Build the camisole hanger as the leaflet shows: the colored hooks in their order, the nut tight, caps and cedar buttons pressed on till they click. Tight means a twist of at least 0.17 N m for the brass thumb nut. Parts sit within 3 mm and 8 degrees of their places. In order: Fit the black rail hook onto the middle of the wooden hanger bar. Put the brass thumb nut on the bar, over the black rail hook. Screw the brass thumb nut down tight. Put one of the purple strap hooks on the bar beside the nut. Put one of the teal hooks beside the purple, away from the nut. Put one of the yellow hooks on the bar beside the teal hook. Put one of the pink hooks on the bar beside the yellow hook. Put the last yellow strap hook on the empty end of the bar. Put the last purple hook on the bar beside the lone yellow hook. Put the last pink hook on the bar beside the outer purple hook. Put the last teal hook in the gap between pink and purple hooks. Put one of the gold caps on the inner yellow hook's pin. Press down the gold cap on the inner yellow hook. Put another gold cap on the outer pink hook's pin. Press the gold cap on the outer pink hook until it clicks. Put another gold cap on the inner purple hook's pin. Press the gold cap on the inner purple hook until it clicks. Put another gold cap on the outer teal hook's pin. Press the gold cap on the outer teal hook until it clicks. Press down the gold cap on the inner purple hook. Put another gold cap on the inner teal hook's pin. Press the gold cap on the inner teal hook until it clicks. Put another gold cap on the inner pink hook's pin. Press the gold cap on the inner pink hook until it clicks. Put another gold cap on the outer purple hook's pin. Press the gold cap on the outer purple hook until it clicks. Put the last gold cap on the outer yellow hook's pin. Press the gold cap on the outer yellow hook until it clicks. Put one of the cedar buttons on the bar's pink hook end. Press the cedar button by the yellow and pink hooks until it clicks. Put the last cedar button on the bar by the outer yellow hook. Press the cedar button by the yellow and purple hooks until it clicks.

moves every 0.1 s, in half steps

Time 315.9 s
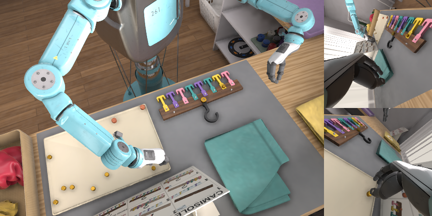C560 R483707310500600500599500516023t515528625i524566625m506565625e412625344 L604684386517586453586510550010t515466624i521441625m504441625e578646475

R487512485500488500500
R490510488500492500500
R492510492
R495510495
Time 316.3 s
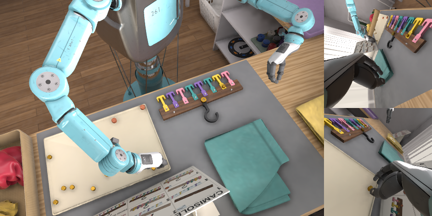C560 R481709308501600500598499521023t515528625i524566625m506565625e414627344 L604684386517586453586510550010t515466624i521441625m504441625e578646475

R497508497
R499506498
R499504498
hold
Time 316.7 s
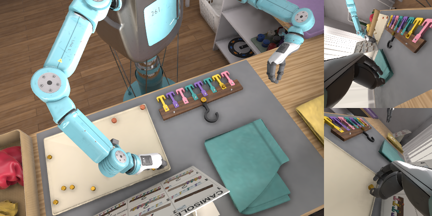C560 R480711307501600500598499521023t515528625i524566625m506565625e415628343 L604684386517586453586510550010t515466624i521441625m504441625e578646475

hold
hold
R500506500e505496496
R500510500
R500514500
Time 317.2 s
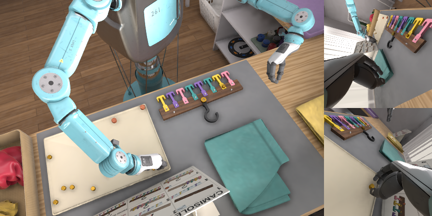C560 R480712307500600500598499521023t515528625i524566625m506565625e416627343 L604684385517586453586510550010t515466624i521441625m504441625e578646475

R498518501
R500516500
R500514500
R500508500
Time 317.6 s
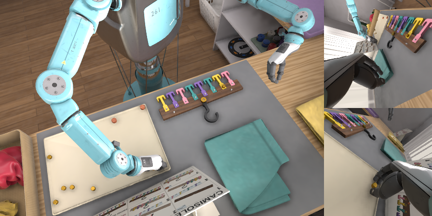C560 R480715307501600500598499521023t515528625i524566625m506565625e417629343 L604684386517586453586510550010t515466624i521441625m504441625e578646475

hold
R500502500t500504500i500497500m500497500
Rt500506500i500495500m500495500
Ri500494500m500495500
Rt500506500i500494500m500495500
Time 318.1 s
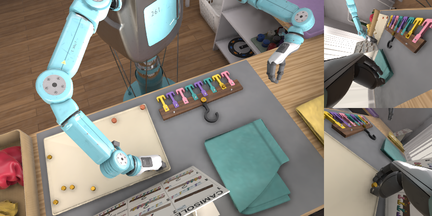C560 R480715307500600500598500521015t515531625i524561626m506561625e417629343 L604684386517586453586510550010t515466624i521441625m504441625e578646475

Rt500506500i500494500m500495500
Rt500507500i500494500m500495500
Rt500504499i500498500m500499500
Rt501511496i499496498m500497498
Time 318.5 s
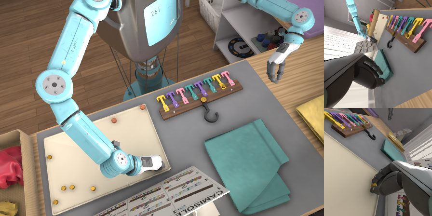C560 R480715307500600500598500521010t515533626i525557626m506557626e417629343 L604684386517586453586510550010t515466624i521441625m504441625e578646475

Rt502518493i498493497m500494496
R501504502500500500500t502523491i497490496m499491495
Rt502521492
R500502500
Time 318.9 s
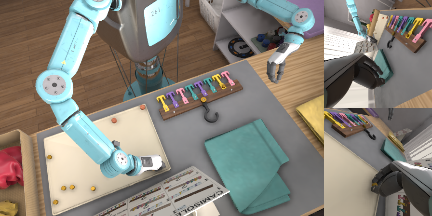C560 R480715307500600500598500521007t515536624i524557626m506557625e417629343 L604684386517586453586510550010t515466624i521441625m504441625e578646475

R500498500i498490496m500490496
R502494499t502519493
R502490501
R503488503
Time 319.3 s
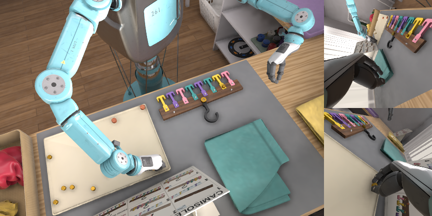C560 R480714308500600500598500521007t515536624i524557626m506557625e416629343 L604684385517586453586510550010t515466624i521441625m504441625e578646475

R504488505
R507488509500502500500
R511488511500504500500
R515486517500506500500
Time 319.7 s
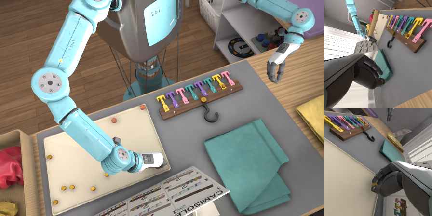C560 R481712309500600500598500520007t515536624i524557625m506557625e415627343 L604684386517586453586510550010t515466624i521441625m504441625e578646475

R518484520500510500500
R521484523500514500500
R526486526500516500500
R530486531500518500500
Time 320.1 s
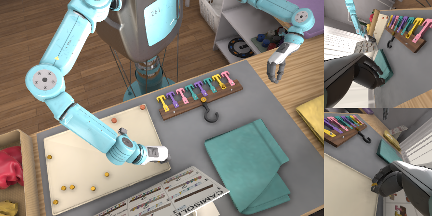C560 R486708314500600500599500510006t515536624i524557625m506557626e412624344 L604684386517586453586510550010t515466624i521441625m504441625e578646475

R533486536500520500500
R537486542502520499500
R542486546502520499500
R548486553500520500500
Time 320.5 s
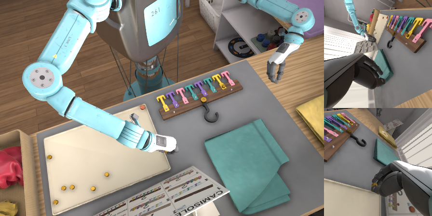C560 R494706323500600500600500496006t515536624i524557625m506557626e412622343 L604684386517586453586510550010t515466624i521441625m504441625e578646475

R554486558500520500500
R557488561500520500500e528502490
R559490562500522500500
R562490566499522498500
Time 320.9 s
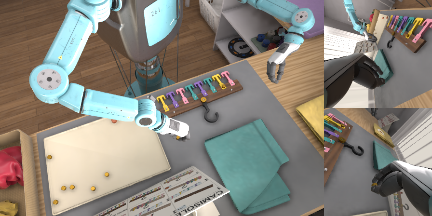C560 R506703335499600500598501481006t515536624i524557625m506557625e418623341 L604684386517586453586510550010t515466624i521441625m504441625e578646475

R566490571499522498500
R568492572499522498500
R569494574502520499500
R569496574502520499500
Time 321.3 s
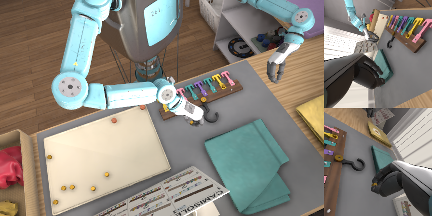C560 R521701351500600500594500466006t515536624i524557625m506557625e430631340 L604684386517586453586510550010t515466624i521441625m504441625e578646475

R570498574500520500500e593536507
R570500574500520500500
R568500572500520500500
R564502571500520500500
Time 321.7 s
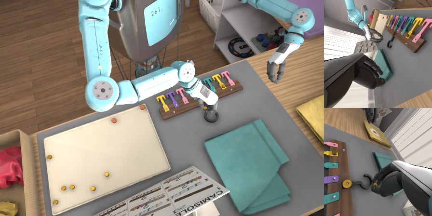C560 R536701366500600500588500453006t515536624i524557625m506557625e450639343 L604684386517586453586510550010t515466624i521441625m504441625e578646475

R564504571500520500500e598530537
R563506568498520501500
R560506564498520499500
R555506562499520498500
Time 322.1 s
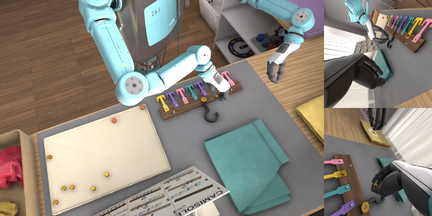C560 R549702381500600500580500440006t515536624i524557625m506557625e470645352 L605684386517586453586510550010t515466624i521441625m504441625e578646475

R552506558500520500500m500490494e574518556
R549508555500520500500
R545510550500520500500
R542510544500520500500
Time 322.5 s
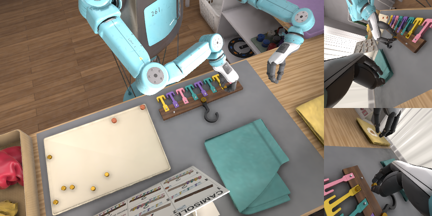C560 R560704392500600500570500428007t515536624i524557625m507558625e485649364 L604684386517586453586510550010t515466624i521441625m504441625e578646475

R536510538499518498500
R531508535499518498500
R527510530500518500500
R524512526500516500500e531498543
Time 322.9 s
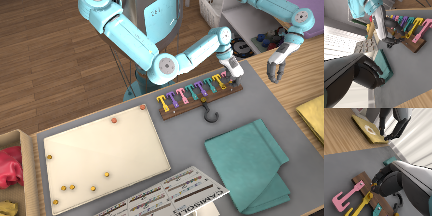C560 R567706400500600500559500419007t515536624i524556625m507558625e493652376 L604684386517586453586510550010t515466624i521441625m504441625e578646475

R519512522499512498500
R515510517499508498500
R511512511500504500500
R511510509
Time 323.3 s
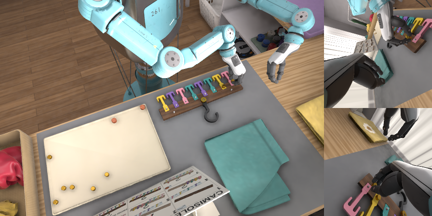C560 R571708404500600500553500415007t515536624i524556625m507558625e497651382 L604684386517586453586510550010t515466624i521441625m504441625e578646475

R508510506
R504510505
R501508504
R501508502
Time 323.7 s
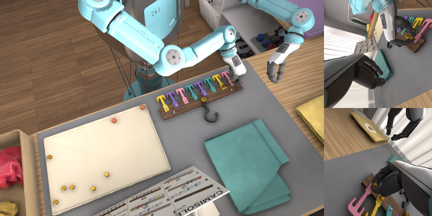C560 R572710405500600500554500416007t515536624i524556625m507558625e498652385 L604684386517586453586510550010t515466624i521441625m504441625e578646475

hold
hold
hold
R499504498
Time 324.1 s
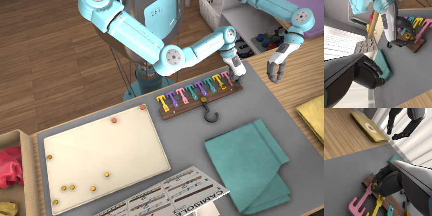C560 R572711405500600500554500416007t515536624i524556625m507558625e498652385 L604684386517586453586510550010t515466624i521441625m504441625e578646475

R499506498
R500508500
R500506500t503518493
R500504500
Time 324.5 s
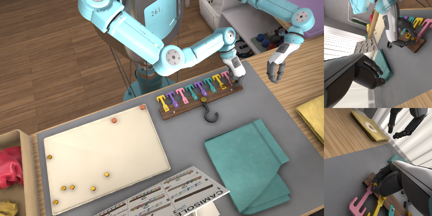C560 R572713405500600500554500416007t515536624i524556625m507558625e498653385 L604684386517586453586510550010t515466624i521441625m504441625e578646475

R500504500
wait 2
R500500500
hold
Rt502514495i498493497m499492496
